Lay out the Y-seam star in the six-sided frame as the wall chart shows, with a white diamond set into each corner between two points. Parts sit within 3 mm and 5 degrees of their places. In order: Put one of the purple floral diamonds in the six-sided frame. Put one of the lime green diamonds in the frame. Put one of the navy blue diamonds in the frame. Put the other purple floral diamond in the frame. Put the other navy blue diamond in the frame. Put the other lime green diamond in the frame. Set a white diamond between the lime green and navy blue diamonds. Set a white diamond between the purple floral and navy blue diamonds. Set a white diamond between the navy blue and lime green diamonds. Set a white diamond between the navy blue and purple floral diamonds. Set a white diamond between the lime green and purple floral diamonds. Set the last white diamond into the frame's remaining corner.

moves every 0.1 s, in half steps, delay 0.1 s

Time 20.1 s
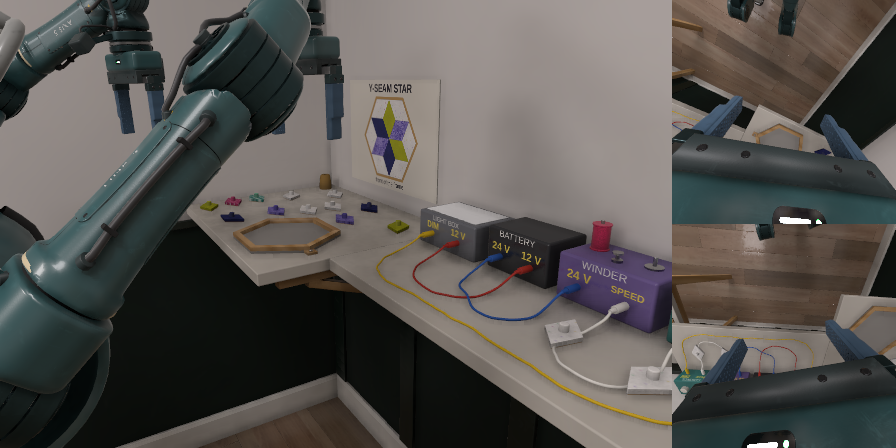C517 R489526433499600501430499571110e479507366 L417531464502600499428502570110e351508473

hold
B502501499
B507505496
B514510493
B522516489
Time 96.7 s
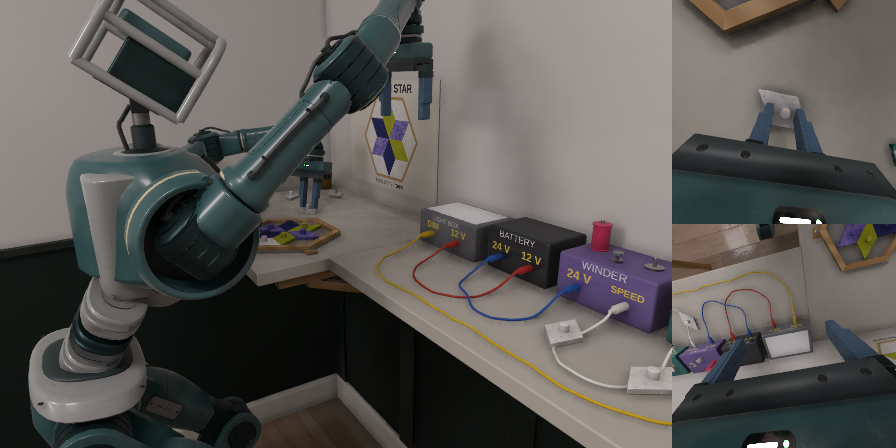C517 R533526494500600501452499588110e504507432 L476599589491598482416502555027e409552590

L500500500500500500495
L500500500500500500495
L500500500500500500495
L500500500500500500495
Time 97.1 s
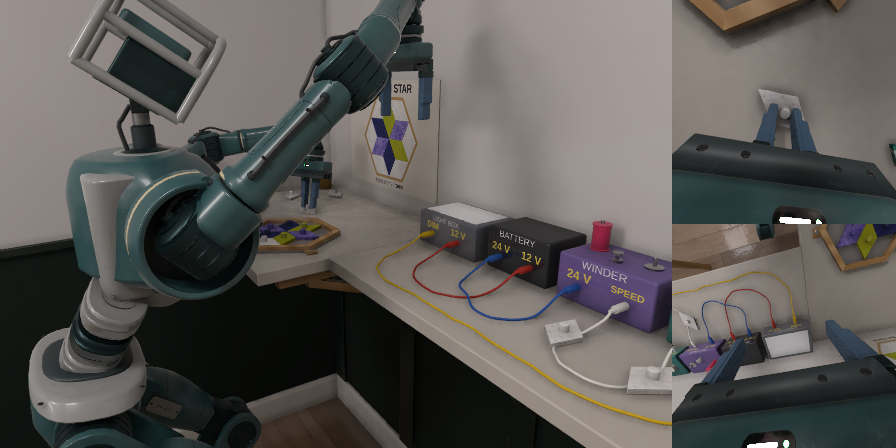C517 R533526494500600501452499588110e504507432 L476599589491598482416502555017e409552590

L500500500500500500495
L500500500500500500496
hold
L500500500500500500496
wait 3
L500490500
L499480498
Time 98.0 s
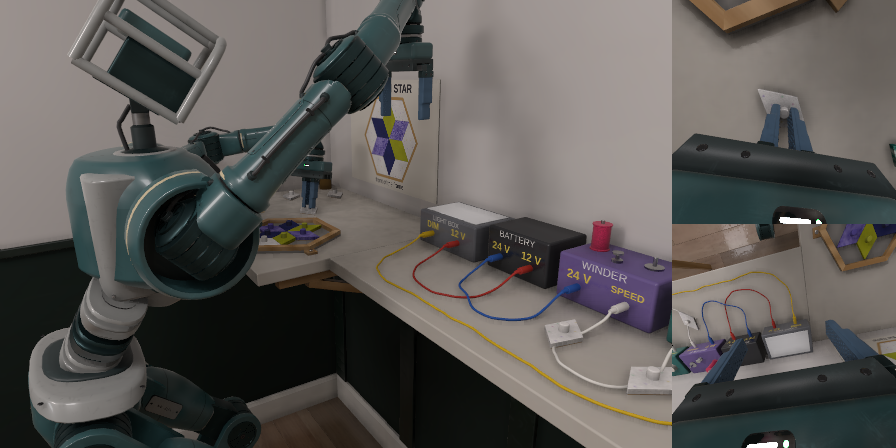C517 R533526494500600501452499588110e504507432 L476599589491598482416502555012e409552590

L496462491500502500500
L488452481500506500500
L476452460500510500500e481478501
L464464441498516501500e475472501
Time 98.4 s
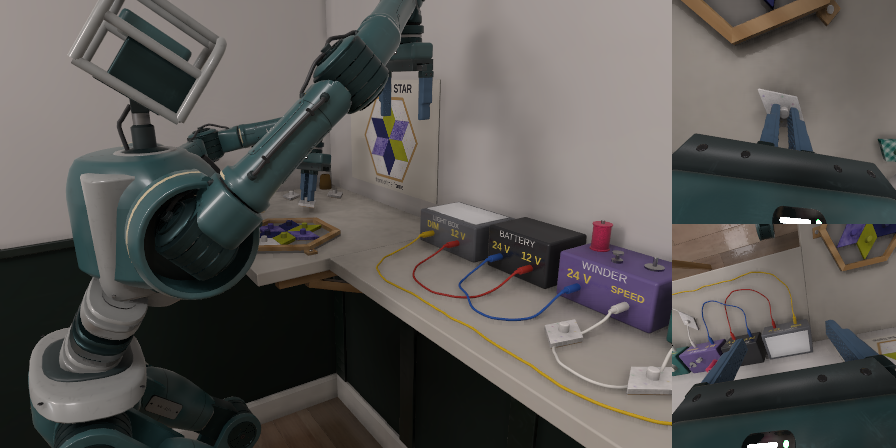C517 R533526494500600501452499588110e504507432 L475592587491598483417502556012e409550590

L458476430498518501500e473480502
L457486427499520503500e471490503
L454492425499520503500
L454496424500520500500
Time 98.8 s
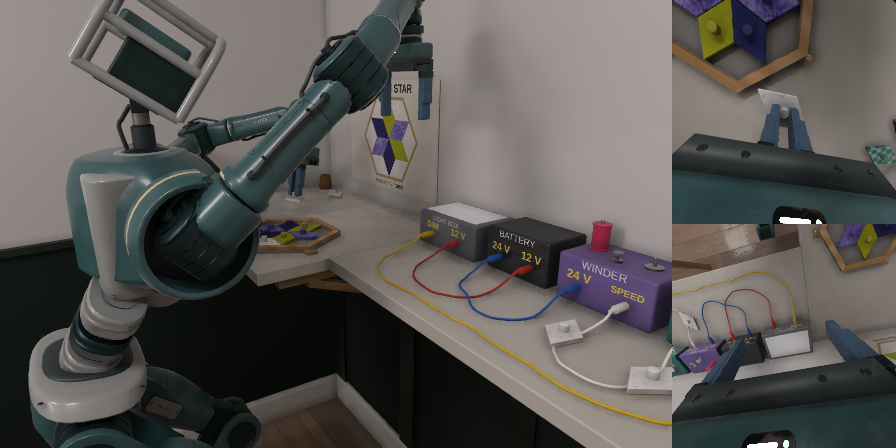C517 R533526494500600501452499588110e504507432 L468586573488598484425502566012e403546590

L455498423500520500500
L456500425498520501500
L458502424498520501500
L458504424498520501500
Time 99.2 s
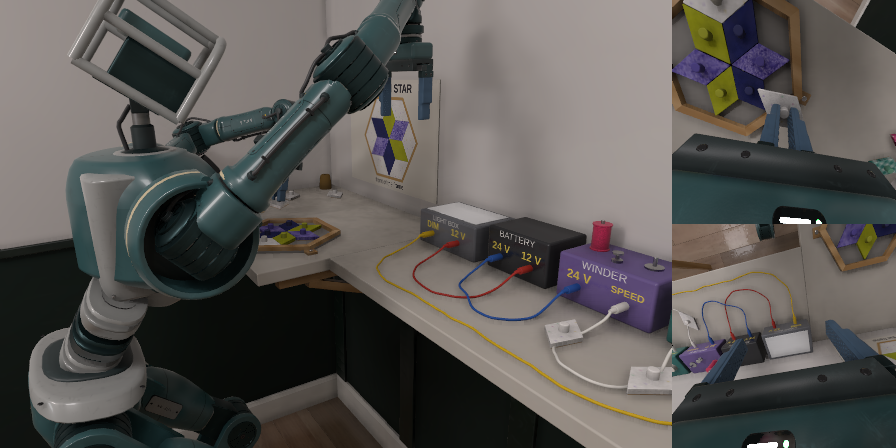C517 R533526494500600501452499588110e504507432 L458585557486598486436502577012e399546591

L458508424498520501500e506490498
L457514427498520501500
L464524441498516501500
L475536456498512501500
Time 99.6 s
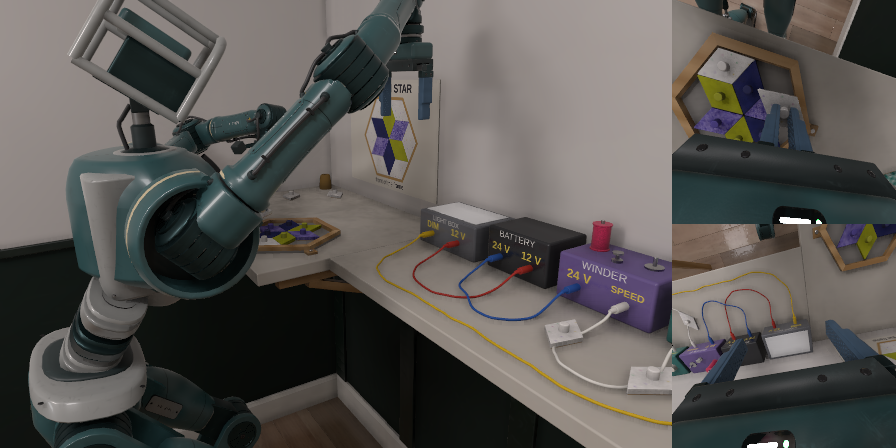C517 R533526494500600501452499588110e504506432 L450587541484598488448502585012e400544590

L487534477
L494526490
L499514498500500500500
L500506500
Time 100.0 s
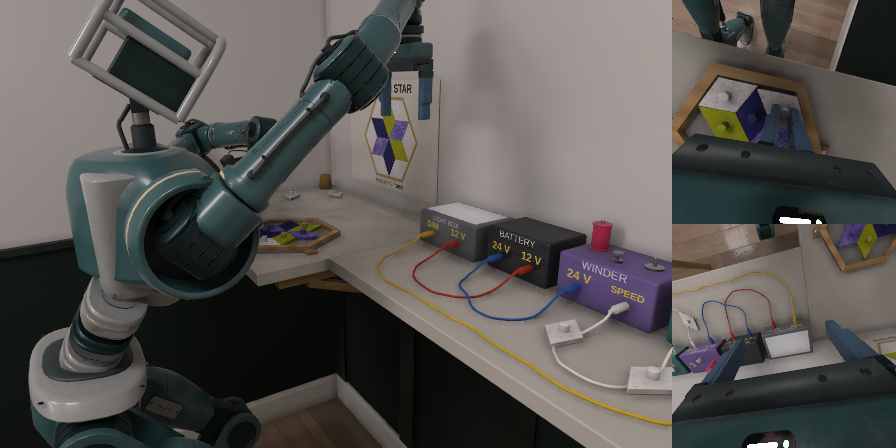C517 R533526494500600501452499588110e504506432 L446594535483598489452502588012e402546590

hold
hold
L500500500
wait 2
L500502500
L497506499
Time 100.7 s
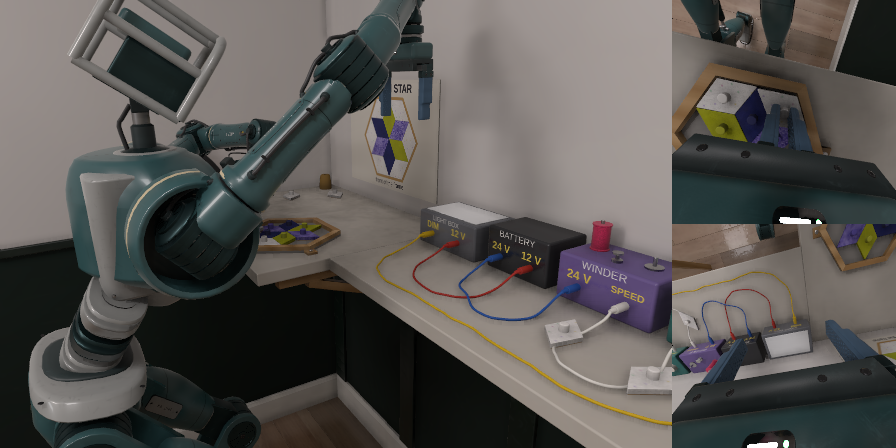C517 R533526494500600501452499588110e504506432 L446594535483598489452502588012e402547590

L497510499
L500512500
L500510500
L500508500
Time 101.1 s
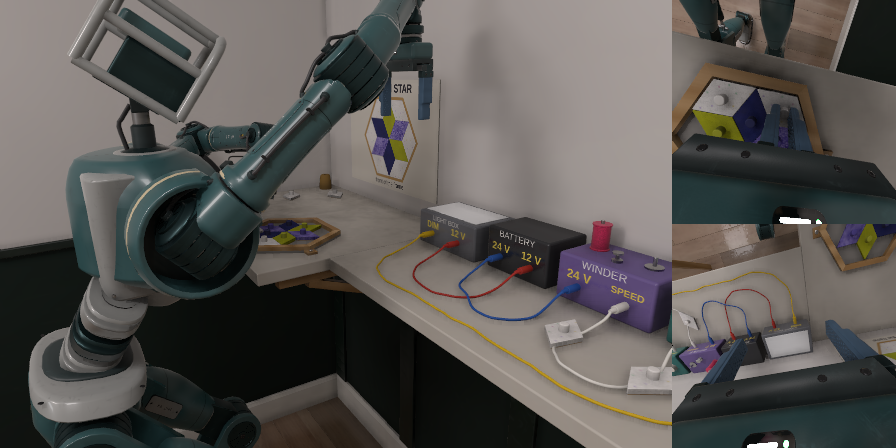C517 R533526494500600501452499588110e504506432 L446597534483598489452502588012e402548591

hold
hold
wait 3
L500500500500500500514
hold
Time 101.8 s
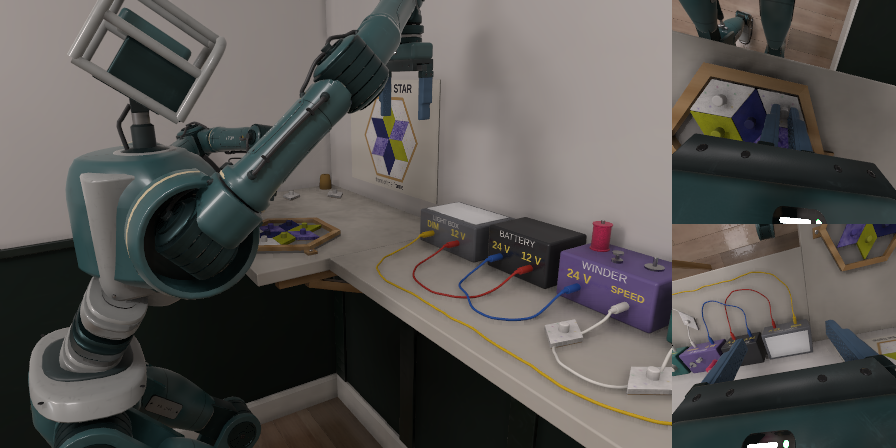C517 R533526494500600501452499588110e504506432 L446597534483598489452502588012e402548591

hold
hold
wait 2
L500490500
L501480502
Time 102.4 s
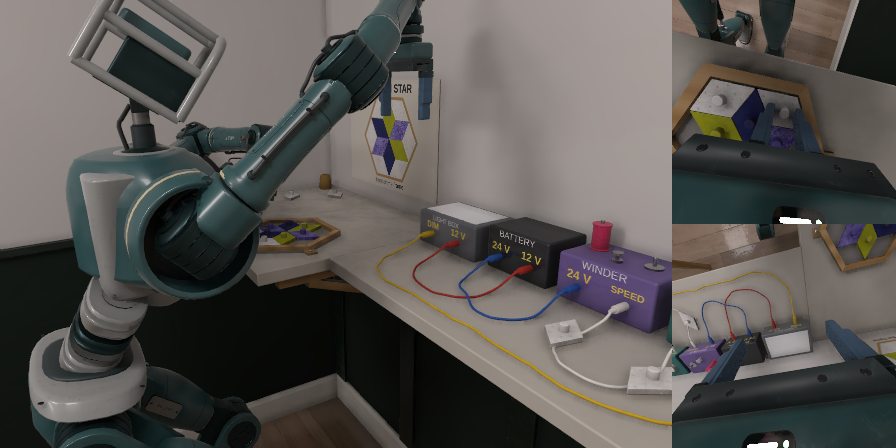C517 R533526494500600501452499588110e504506432 L446597534483598489452502588026e402548591

L508464514501498497500
L518456530503496497500
L529462553504494494500e486486497
L538474571506492493505e479494502
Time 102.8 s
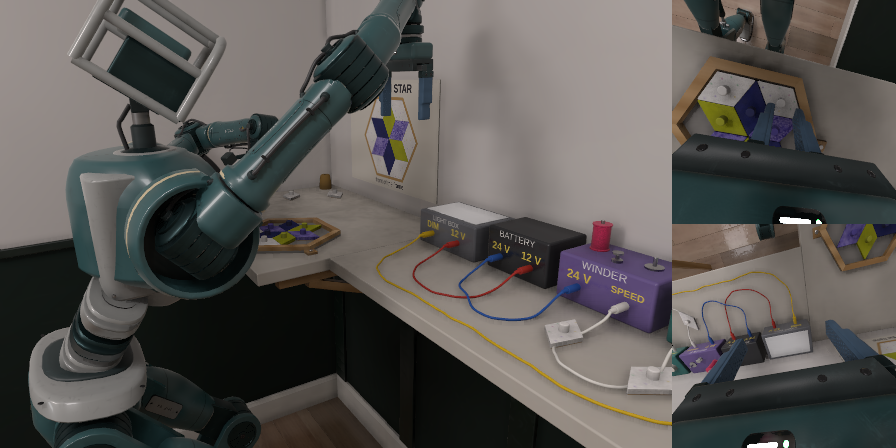C517 R533526494500600501452499588110e504506432 L448591538485598489451502587026e401546590

L542484582507490491500e481500501
L545492583509490490500
L545496583509492490500
L545498583509492490500
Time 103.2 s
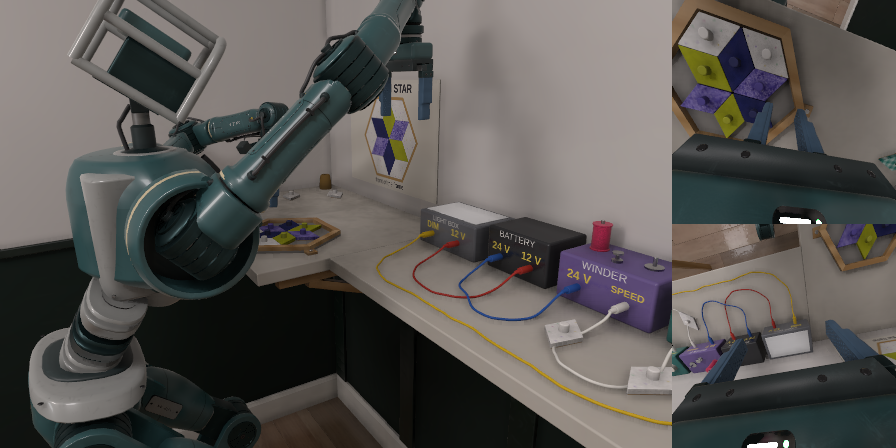C517 R533526494500600501452499588110e504507432 L456586554491599493446501584031e397545591

L544500586509490490500
L544502588509490490500
L544504586509490490500
L546504585509490490500
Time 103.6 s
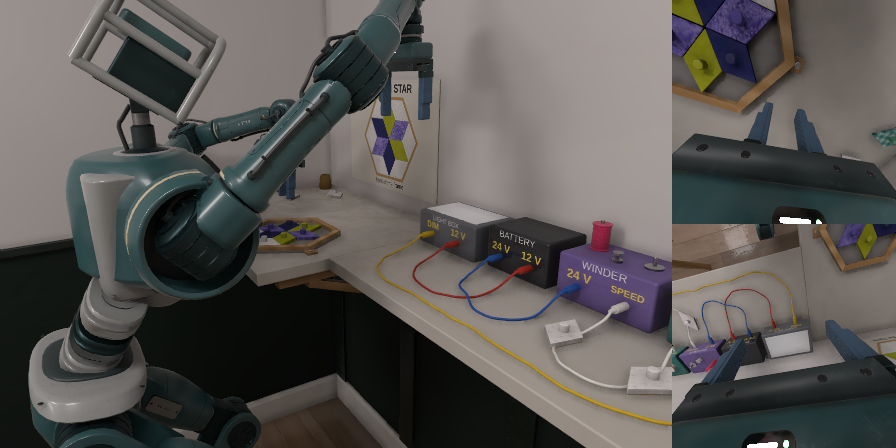C517 R533526494500600501452499588110e504507432 L465586572498600499440500580031e397547591

L546504585509490490500e510494498
L546504585509492490500
L546504585510492488500
L546506585508490488500
